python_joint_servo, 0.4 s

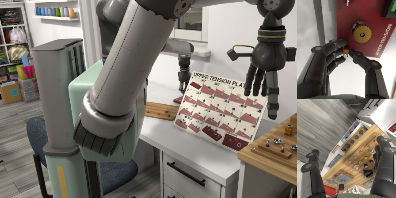R joints 155 18 -123 94 -84 59 60, 467 -131 376, 0 0 -100, 0 100 0, 126, tips 0 -75 145, 23 74 147, 0 74 147, -23 74 147. L joints -24 107 -20 48 -58 38 111, 293 857 47, 5 7 -100, -66 -75 -9, 10, tips 0 14 145, 23 -9 145, 0 -14 147, -23 -8 145. Torso joints 566. Base. Camera 260 -788 629, -12 93 -35, 99 11 -4
right.servo_j([2.700, 0.320, -2.149, 1.640, -1.463, 1.028, 1.047])
right.gripper.move(0.126)
right.move_thumb(0.000, -0.075, 0.145)
right.move_index(0.023, 0.074, 0.147)
right.move_middle(0.000, 0.074, 0.147)
right.move_ring(-0.023, 0.074, 0.147)
left.servo_j([-0.418, 1.867, -0.341, 0.842, -1.017, 0.669, 1.937])
left.gripper.move(0.010)
left.move_thumb(0.000, 0.014, 0.145)
left.move_index(0.023, -0.009, 0.145)
left.move_middle(0.000, -0.014, 0.147)
left.move_ring(-0.023, -0.008, 0.145)
torso.move(0.566)
base.move(0.000, 0.000, 0.000)

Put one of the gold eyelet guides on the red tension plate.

left.servo_j([-0.419, 1.859, -0.339, 0.842, -1.012, 0.664, 1.938])
left.gripper.move(0.000)
left.move_thumb(0.000, 0.010, 0.144)
left.move_index(0.023, -0.008, 0.145)
left.move_middle(0.000, -0.006, 0.144)
